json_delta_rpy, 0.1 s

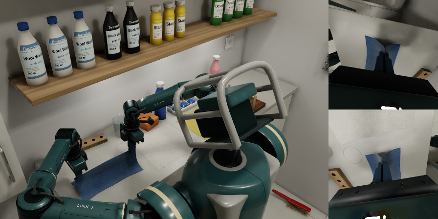R 500 5 75, 3 6 -100, -100 4 -2, 3. L 508 247 74, 3 -6 -100, 100 -2 3, 3. Base. Camera -303 515 916, 63 -54 -56, -65 -76 0

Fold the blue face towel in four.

{"right": {"position": {"x": 2.6, "y": -0.4, "z": 12.4}, "rotation": {"roll": -0.2, "pitch": -2.3, "yaw": 0.0}, "grip": 0.01}, "left": {"position": {"x": 2.5, "y": -0.2, "z": 12.4}, "rotation": {"roll": -0.2, "pitch": -2.4, "yaw": 0.0}, "grip": 0.00}}
